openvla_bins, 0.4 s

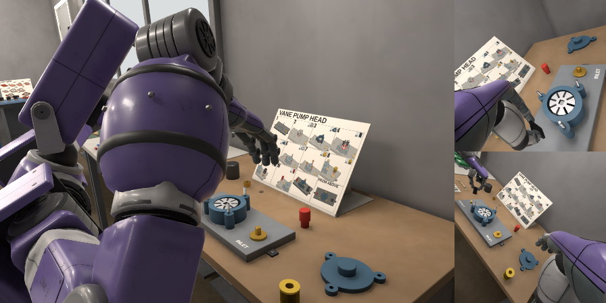R 10 43 510, 7 96 29, 59 -27 76, 96, tips 16 -32 111, 21 125 112, 4 125 113, -13 126 109. L -77 45 1050, 7 95 30, -100 6 4, 6, tips 15 -31 124, 16 -60 125, 7 -44 63, -10 -43 56. Base. Camera 517, -7 -95 -30

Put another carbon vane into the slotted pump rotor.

128 128 128 128 128 128 255 128 128 128 128 128 128 128 128 128 128 128 128 160 162 93 130 155 138 0 128 128 128 128 128 128 128 128 128 128 128 128 128 128 128
